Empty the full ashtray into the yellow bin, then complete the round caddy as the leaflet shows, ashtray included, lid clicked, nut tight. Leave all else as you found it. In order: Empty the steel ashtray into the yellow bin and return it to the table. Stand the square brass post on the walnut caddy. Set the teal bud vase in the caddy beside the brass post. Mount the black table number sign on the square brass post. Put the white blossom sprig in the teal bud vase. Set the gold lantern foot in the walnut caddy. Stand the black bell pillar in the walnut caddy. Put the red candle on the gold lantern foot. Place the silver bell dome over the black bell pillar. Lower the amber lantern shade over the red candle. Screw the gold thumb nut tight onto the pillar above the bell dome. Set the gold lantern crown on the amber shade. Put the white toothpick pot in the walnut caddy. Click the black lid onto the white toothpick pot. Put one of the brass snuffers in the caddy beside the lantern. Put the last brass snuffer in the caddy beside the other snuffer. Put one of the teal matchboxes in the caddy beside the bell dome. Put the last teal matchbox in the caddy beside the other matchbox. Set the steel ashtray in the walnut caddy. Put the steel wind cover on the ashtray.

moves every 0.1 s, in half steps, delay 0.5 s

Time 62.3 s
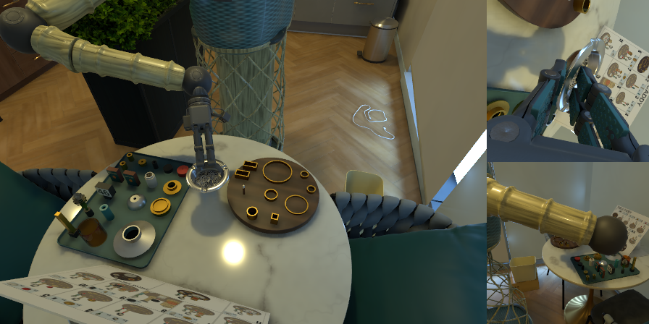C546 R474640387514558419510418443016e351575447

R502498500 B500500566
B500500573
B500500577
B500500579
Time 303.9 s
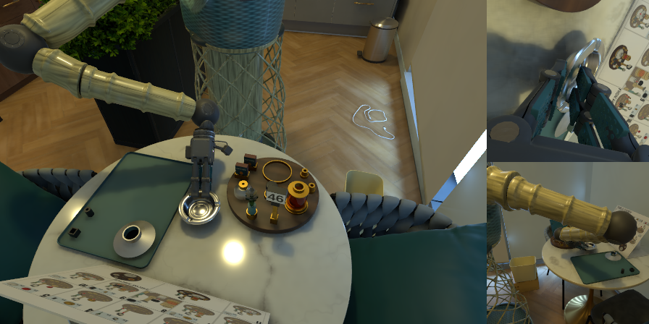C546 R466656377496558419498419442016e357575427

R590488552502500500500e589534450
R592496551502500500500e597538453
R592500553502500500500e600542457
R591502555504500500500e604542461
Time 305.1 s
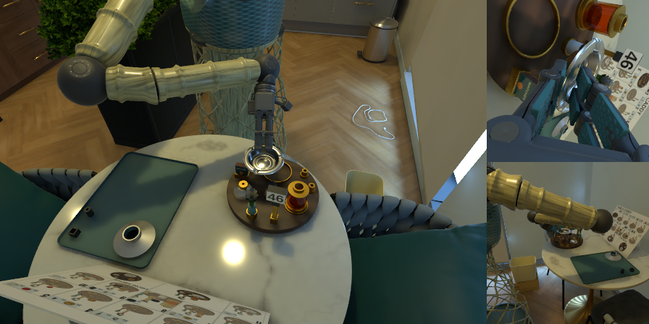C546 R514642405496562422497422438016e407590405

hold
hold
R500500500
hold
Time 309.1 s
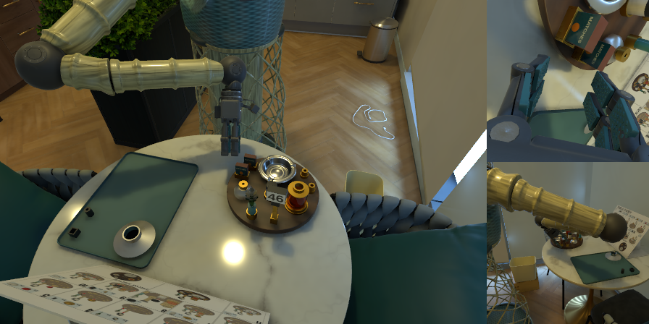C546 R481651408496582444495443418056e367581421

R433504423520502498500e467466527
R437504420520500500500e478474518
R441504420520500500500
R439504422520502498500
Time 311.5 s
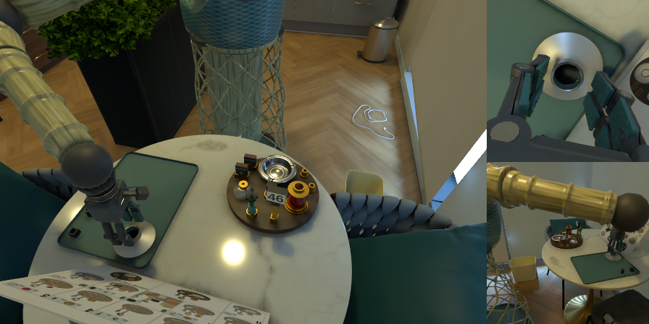C546 R423656345500600501491501400056e348561431

hold
R500498500498500500480
R500498500
hold
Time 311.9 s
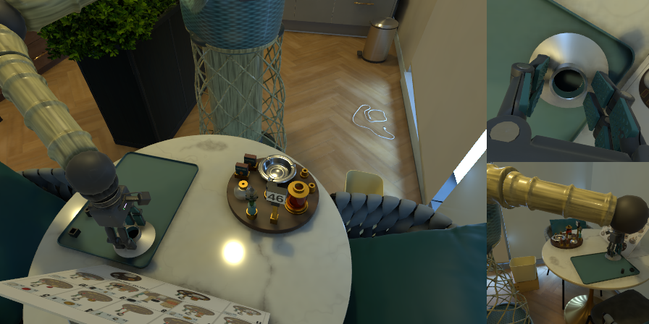C546 R423661345501600501491501400056e349562431

hold
hold
R502500500
R502498500500500500490
R502484500
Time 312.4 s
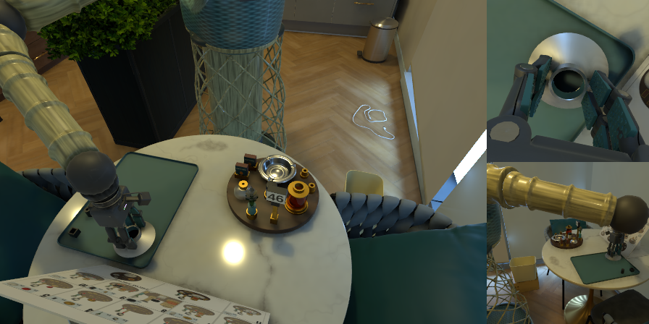C546 R423660345501600500491500400043e349562431

R502464500
R508440505e491482505
R517424512e491480505
R538418520e494478503
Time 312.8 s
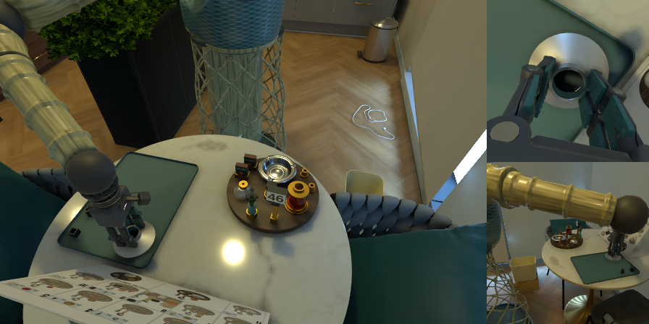C546 R423661345501600500491500400043e349562431

R560424530e503480494
R579448541502500502500e514486483
R590470548e522494476
R594488551e526504474
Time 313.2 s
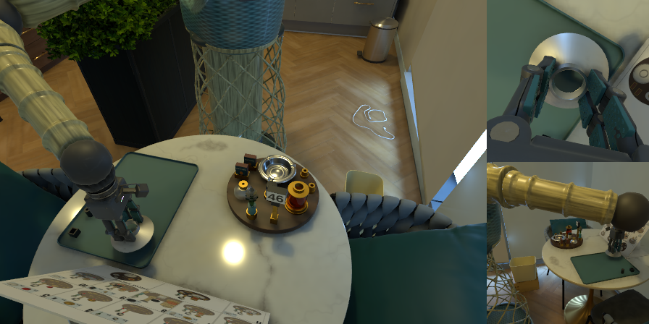C546 R424649346501600500491500400043e347558432

R596496551e533510471
R596500553
R598500551
R598498551
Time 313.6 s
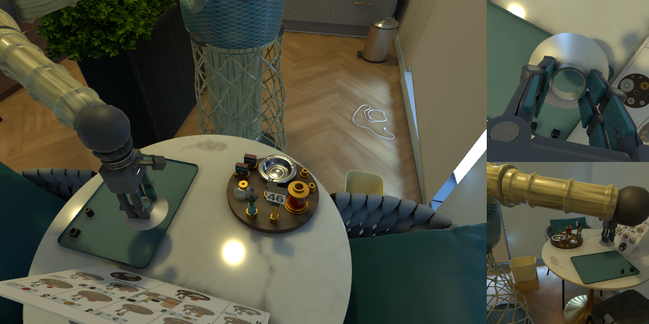C546 R440637354500600500491500400043e349555429

R598498551e550516462
R596500551
R596500553
R596498551500502500500
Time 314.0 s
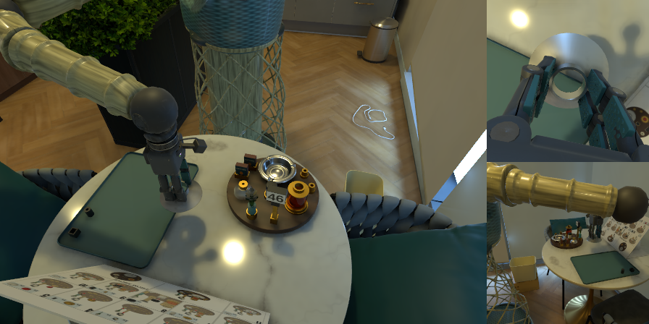C546 R460637365500600500490500400043e357557422

R596498553e566516462
R596498551e574520463
R596502551e574520465
R596506551
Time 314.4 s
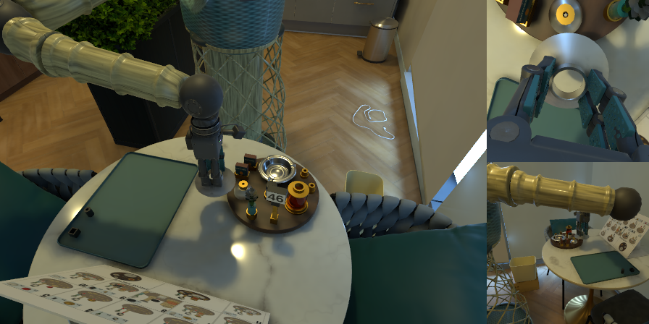C546 R479637375500600500490500400043e366559416

R590514548
R575524541
R557536531e553532487
R533536517
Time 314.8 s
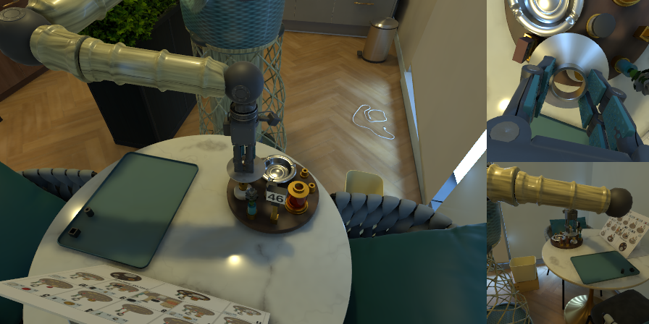C546 R502637387500600500490500401043e385563405

R513532507
R504518502
hold
hold
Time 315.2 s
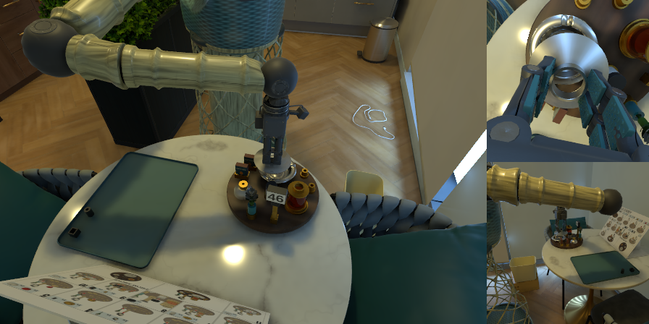C546 R519642396499600500490500401043e400567400

hold
R498502502
R498506502500500498500
R500510502
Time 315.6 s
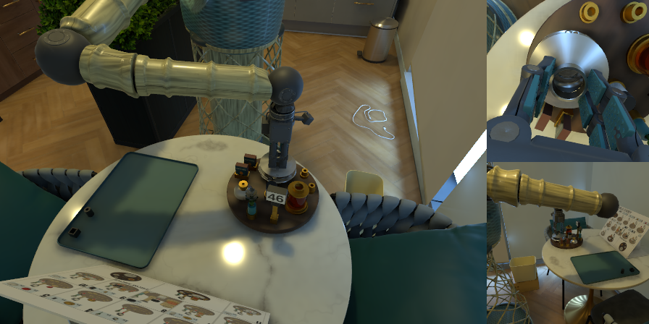C546 R521647397500600500490500401043e402570400

R500510502
R500508500
R500506500
R500506500
R502506502
R502506502
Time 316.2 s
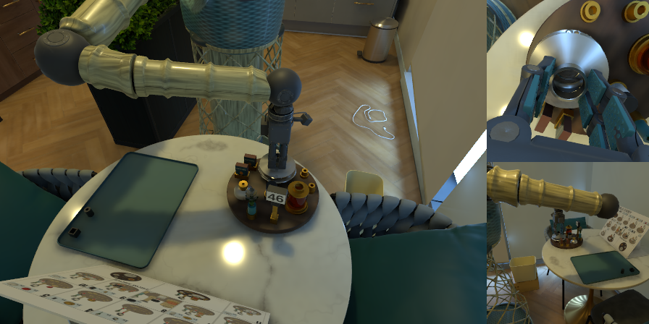C546 R520648398501600500490500401043e401571400

R500504500
R500504500
R500504500
hold
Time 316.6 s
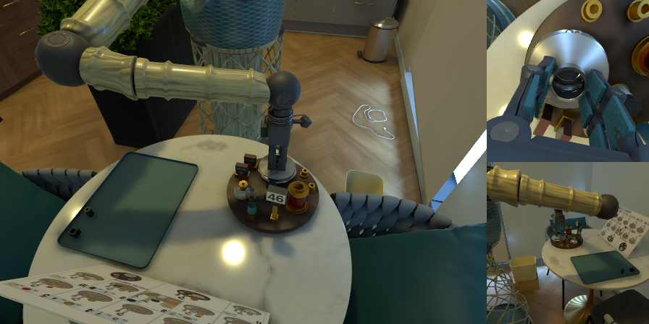C546 R520650397501600500490501401043e401572400

hold
R500500500500500500510
R500500500500500500507
hold
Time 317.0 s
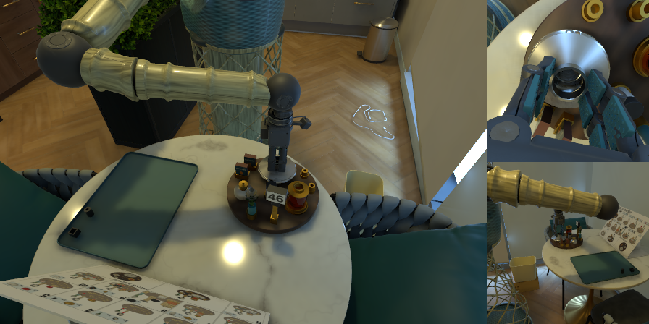C546 R520651397501600500490501401043e401572400

R502500500
R502492500
R500478500
R500456502e496482498
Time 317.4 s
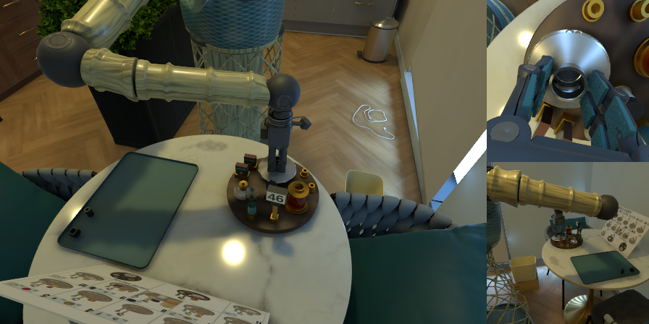C546 R520651397501600501490501401052e401572400

R500436502e494478497
R499420506
R499408516
R495410534
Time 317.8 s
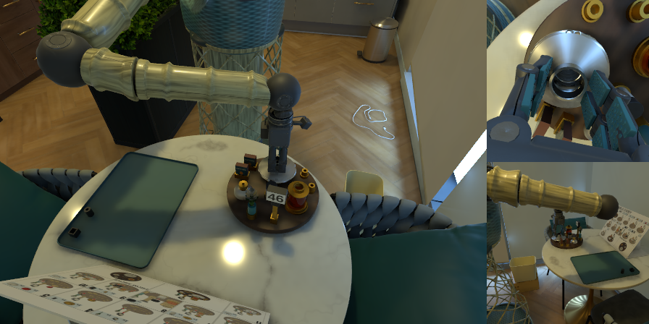C546 R520650397501600500490501401050e401572400

R489420555e488466499
R486440569500500500540e490478501
R485466573e494488501
R488484563e498496502
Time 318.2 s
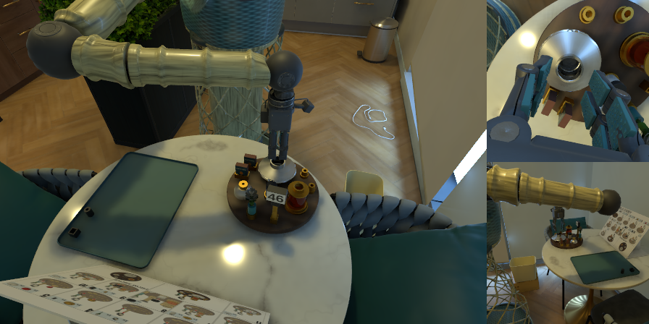C546 R520633399501600500490500401050e400563399

R492496547e498504502
R495500528
R499500512
hold
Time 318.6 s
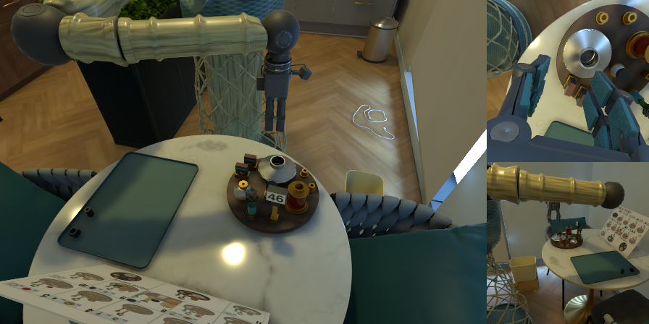C546 R517619412501600499490500401075e397557399

hold
hold
hold
hold
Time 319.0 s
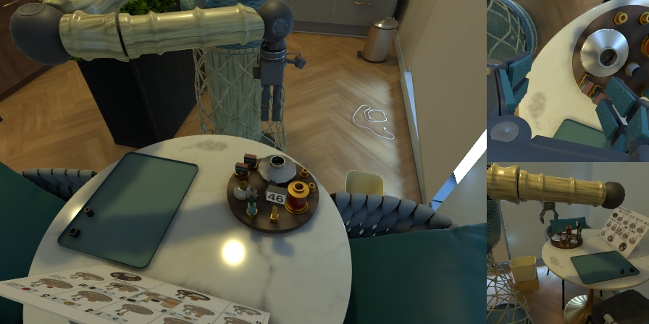C546 R516619419501600500490500401090e397558399

hold
hold
hold
hold
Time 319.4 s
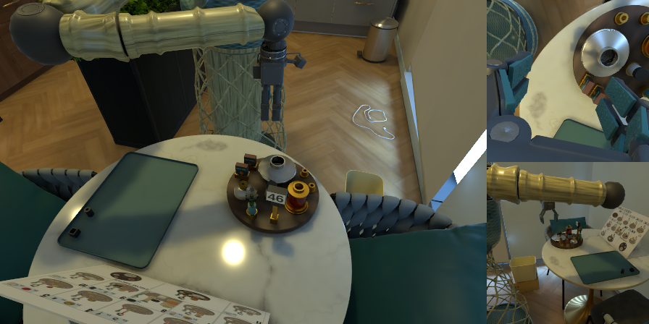C546 R516619419501600500490500401090e397558399

hold
hold
hold
hold
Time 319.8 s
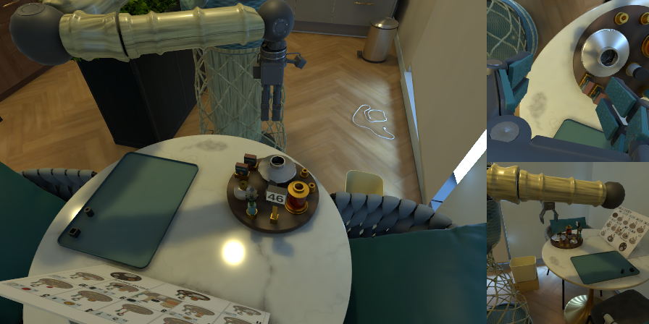C546 R516619419501600500490500401090e397558399

done
